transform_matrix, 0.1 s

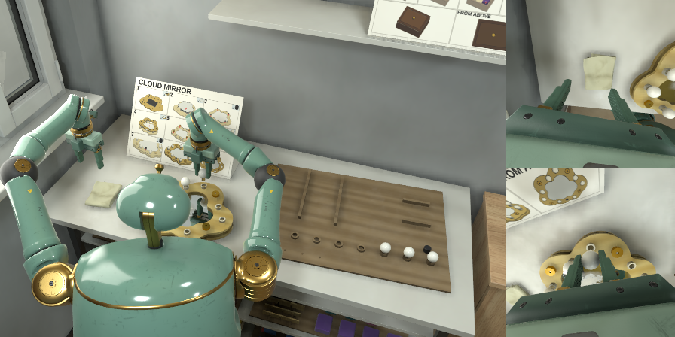R 650 -101 98, 0 0 -100, -44 -90 0, 30. L 675 269 141, 0 -1 -100, -46 -89 0, 70. Base. Camera -585 -162 1163, 76 -7 -65, -7 -100 2
right matrix: 0.898 -0.441 -0.003 0.650 -0.441 -0.898 -0.003 -0.101 -0.001 0.004 -1.000 0.098; gripper: 0.030
left matrix: 0.886 -0.463 0.001 0.675 -0.463 -0.886 -0.005 0.269 0.003 0.005 -1.000 0.141; gripper: 0.070
base: 0.000 0.000 0.000

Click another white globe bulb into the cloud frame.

right matrix: 0.897 -0.441 -0.002 0.650 -0.441 -0.897 -0.002 -0.102 -0.001 0.003 -1.000 0.097; gripper: 0.024
left matrix: 0.886 -0.463 0.001 0.674 -0.463 -0.886 -0.006 0.269 0.003 0.005 -1.000 0.141
